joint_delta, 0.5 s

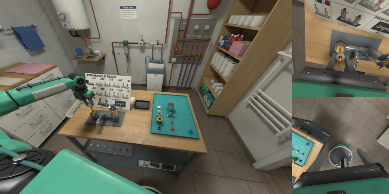R joints 100 83 -82 123 -79 104 -104, 420 -421 1142, 0 0 -100, -57 -82 0, 110. L joints 54 88 -61 100 87 -83 27, 467 595 974, 0 0 -100, 27 -96 0, 28. Torso joints 679. Base. Camera 133 30 1479, 71 26 -65, 35 -94 0

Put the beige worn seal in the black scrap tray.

L519504523504510459500494 B500500500
